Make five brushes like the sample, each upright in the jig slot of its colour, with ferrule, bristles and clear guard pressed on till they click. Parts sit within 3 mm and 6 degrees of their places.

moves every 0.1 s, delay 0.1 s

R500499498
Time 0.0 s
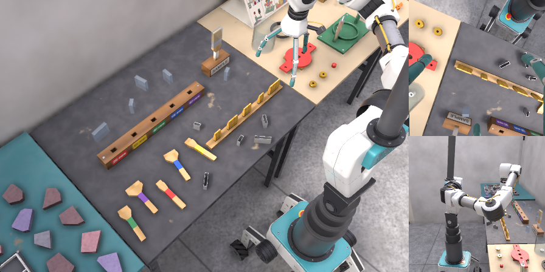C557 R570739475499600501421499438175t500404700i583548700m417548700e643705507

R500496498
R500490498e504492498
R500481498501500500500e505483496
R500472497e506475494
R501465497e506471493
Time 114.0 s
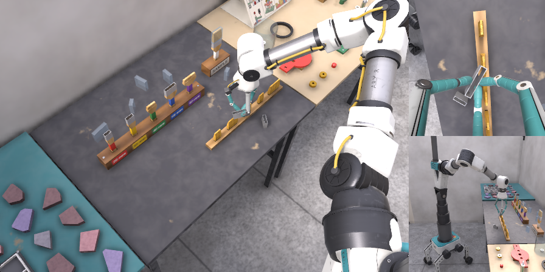C557 R533768447501600499478501598010t500484699i509506698m495505699e607649418

R438471544500477500500m502492498
R439471543500477500500
R440471542500477500500
R442473541500477500500
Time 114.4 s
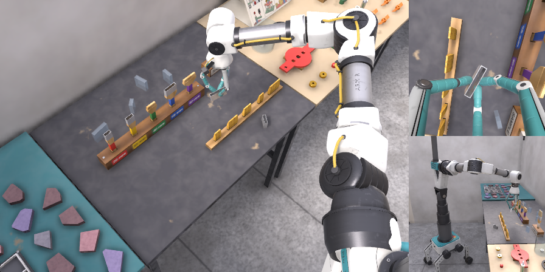C557 R512759462502600498453502588010t500484699i509506698m495504699e592665425

R445477539500479500500
R454490532500483500500
R465501523501488499500
R479505513501492499500
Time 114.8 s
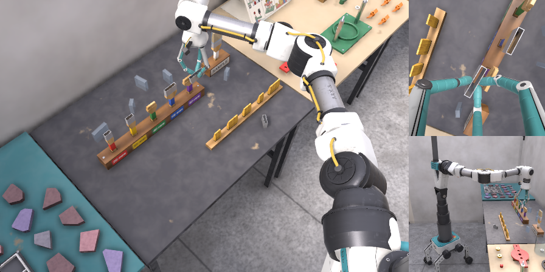C557 R493752476501600497433503574010t500484699i509506698m495504699e569686426

hold
hold
R501498499502500500500
hold
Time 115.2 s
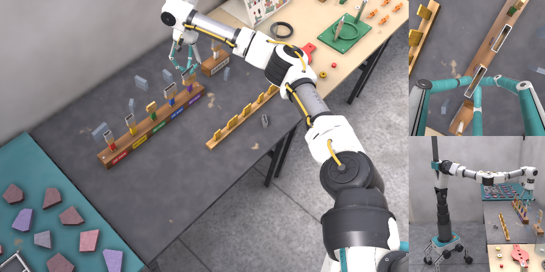C557 R487753479503600497428504570010t500484699i509506698m495504699e558691424

hold
hold
Ri501498499
hold
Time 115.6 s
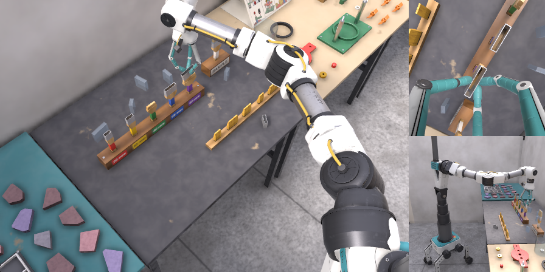C557 R487753479503600498428503570010t500484699i509506698m495504699e558691424

R503498498
R504498498
hold
hold
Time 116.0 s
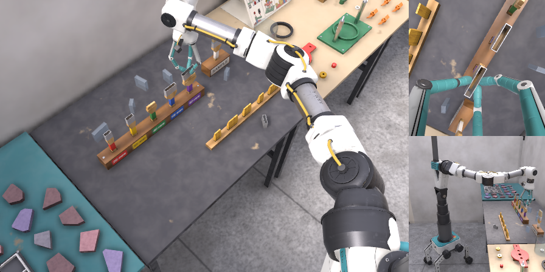C557 R487753479503600498428503570010t500484699i510506697m495504699e558691424

hold
R503499501498500504500
R504499503497501506500
R504499504497501506500
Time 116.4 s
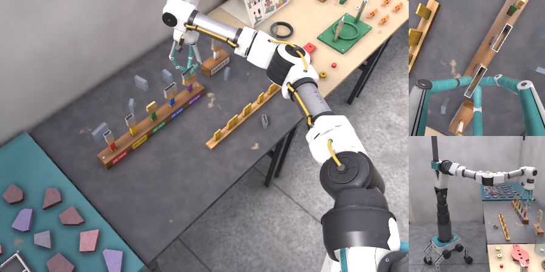C557 R488753480501600497428503570010t500484699i510506697m495504699e559691424

R503500501
R502502499
R501503498
R502504498i501498501m502493499
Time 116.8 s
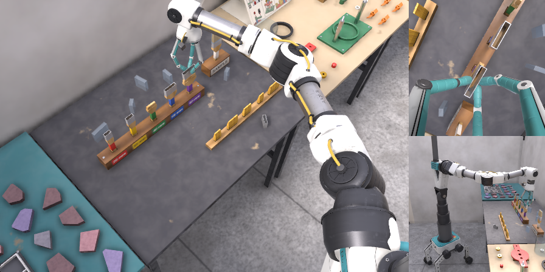C557 R488754481497600495429501570010t500484699i510506697m495504699e561690424

R501505498
R501506497
R501506497
hold
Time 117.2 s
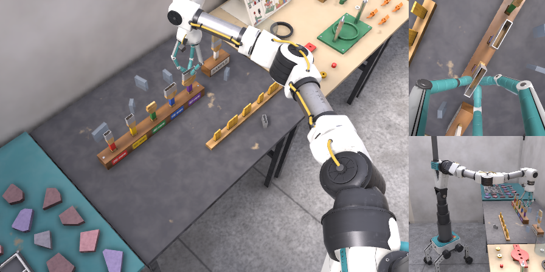C557 R488756481497600495429501570010t500484699i510505698m495504700e561691424

R502502498
hold
hold
hold
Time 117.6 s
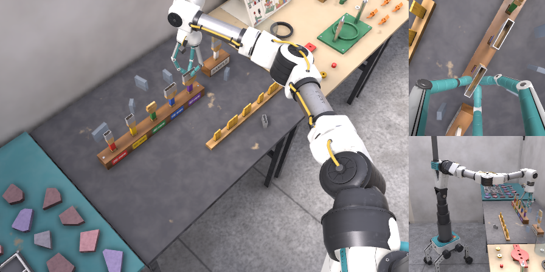C557 R488758480497600495429501570010t500484699i511506699m495504700e561691424

R502499498501500501500t500510497i497496498m504492497
R502501497t500516494i489490494m512486492
R503503497t500522491i481486490m520481487
R503506498t500522491
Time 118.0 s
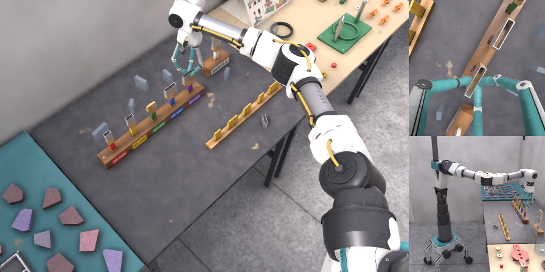C557 R488758480496600496429500570008t500484699i509505698m496504699e562691425

R502507498i485488493m517480489
R501508498t500521492m516479489e495503498
R501508498e493502499
hold
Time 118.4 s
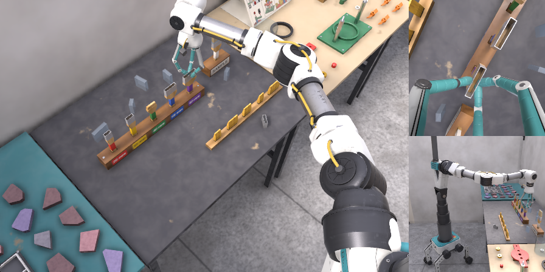C557 R488759480496600496429500570006t500485698i507504697m498504698e563691425

R501502498i487488494m514478490
R501497498
R501494498
R502491498
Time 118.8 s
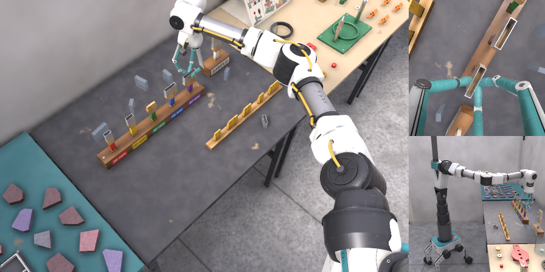C557 R488759480496600496429500570006t500485698i507504697m497504698e563690425

hold
R502493498i488489494m514477490
hold
hold
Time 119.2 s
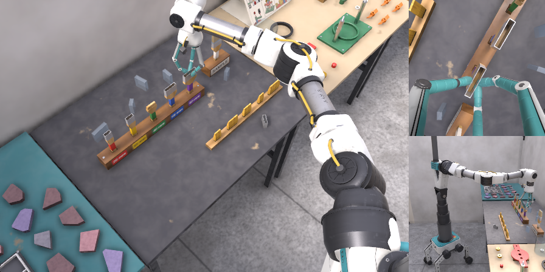C557 R489758480496600496429500570005t500485698i506504697m497504698e563689425

Ri489489494m513476489
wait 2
R501501498
R501504498t500517495i492492496m513487493
R501504498t500506499i497497499m503494498
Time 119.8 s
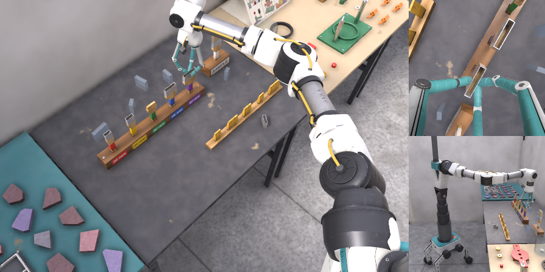C557 R488758480496600496429500570006t500484698i507503697m497503698e563689425

Rt500499500i501500500m499500500
Rt500499500i501501500m499500500
R502499498t500499500i502501500m498501500
Rt500498500i502501500m498501500
Rt500494499i507504500m493503500
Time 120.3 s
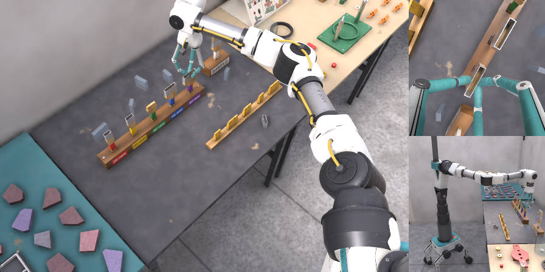C557 R488759480496600496429500570010t500482699i508505697m496505698e563690425

Rt500492500i509505501m485506500
Rt500495501i508504502m487505501
Rt500500501i505503502
R502495498i504502501m497502501
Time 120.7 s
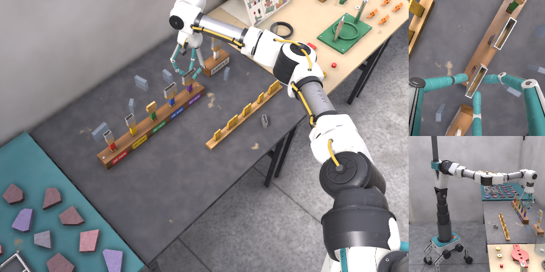C557 R488759480496600496429500570032t500474699i517510699m482511699e563690425

R501479499501497500500m498501500
R504464498501494500500
R521471490501488500500
R544489479501482500500
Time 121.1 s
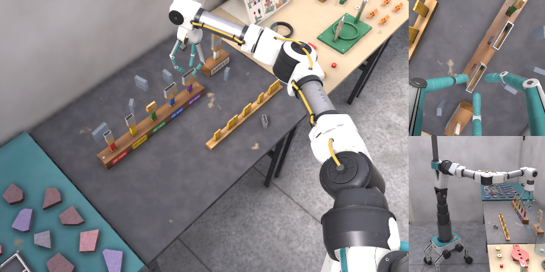C557 R489753480496600496426500567035t500476699i520512699m479512699e563689425

R564502470502478500500
R574504463501477500500e580426496
R578502459501476499500
R580502459500476499500
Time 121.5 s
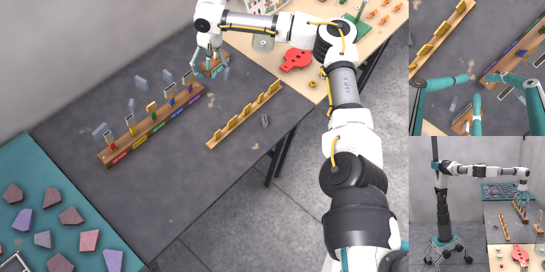C557 R508753472497600499412498548035t500476699i521512699m479512699e585672427

R581504461500476499500
R580507463500476500500
R576518465500476499500
R572529468500477499500
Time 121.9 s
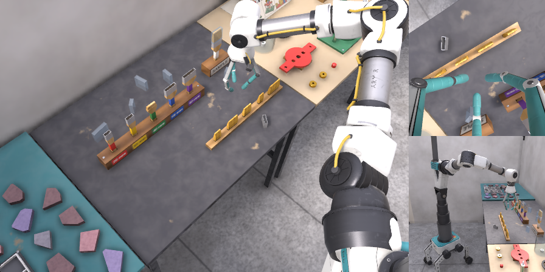C557 R533755461498600500402499522035t500476699i521512699m479512699e606649419

R564542472500477499500
R555549477501478499500
R540550482501482500500e507506499
R526545488501487500500
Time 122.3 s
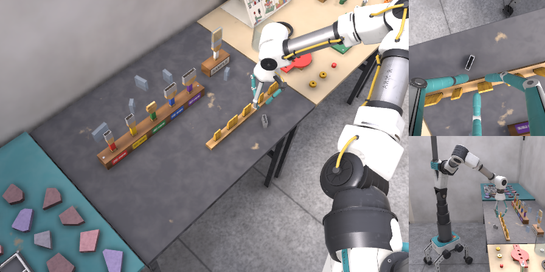C557 R554768453499600500400499496035t500476699i521512699m479512699e616641412

R513531493500492500500
R506516496
hold
hold
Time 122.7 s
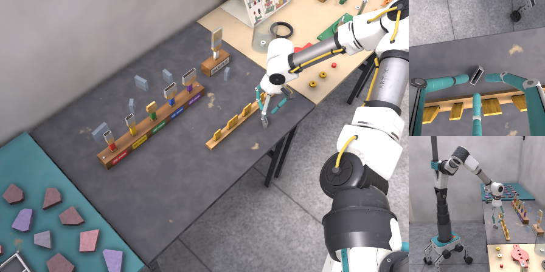C557 R559778451499600500401499487035t500476699i521512699m479512699e616644413

hold
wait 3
R498499499
hold
hold
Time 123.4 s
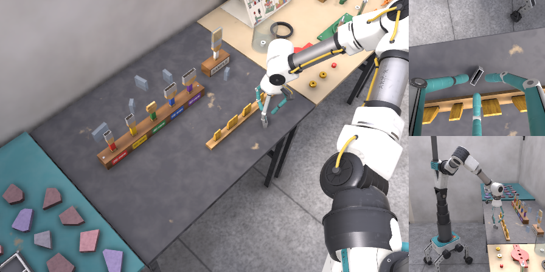C557 R559779451499600500401499487035t500476699i521512699m479512699e616644413

hold
hold
R499507499
R498516498501501500500
R498521498
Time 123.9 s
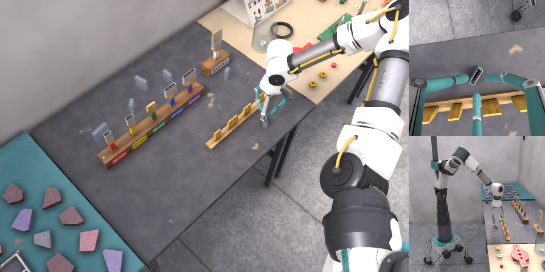C557 R558780451499600501401500487035t500476699i521512699m479512699e616644413

R499521498
R500518498
R500514498
R500511499
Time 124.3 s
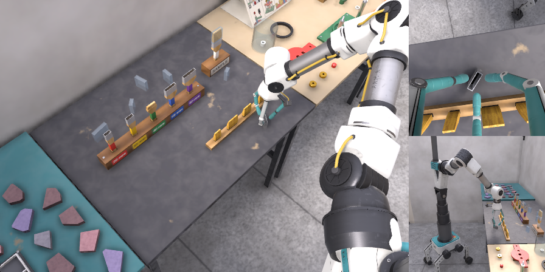C557 R558786450500600501401500488035t500476699i521512699m479512699e612647416

R500509499t500502500i498499500m502499500
Rt500505500i496498500m504498500
R501502499i496498500
Rt500505500i496498500m504498500
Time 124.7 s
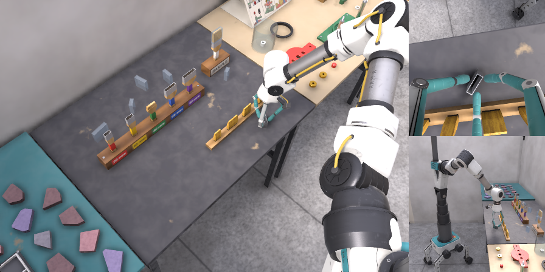C557 R558790451500600501401500488029t500480699i518510699m482510699e611649417

Rt500505500i496498500m504498500
Rt500505500i496498500m504498500
Rt500505500i496498500m504498500
Rt500499500i496497500m504498500
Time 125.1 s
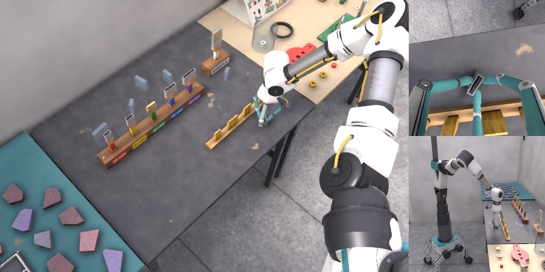C557 R558790451499600501401500488019t500485700i514508699m486508699e611649417

Rt500499500i500499500m504497500
R500498498i501500500m504497500
R500495498m504497500
R500490498i499499500m501499500
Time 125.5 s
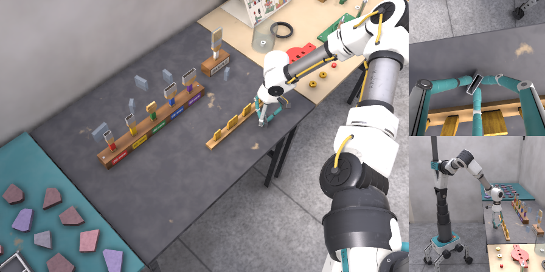C557 R558790450499600501401500488016t500483700i513508700m490506700e611649417

R499482499500501500500t500506498i493496498m505496498
R491470499500503500500t500507498i492495497m506496497
R479460499500506500500t500507498m506495497
R459456499500510500500t500507498i497497499
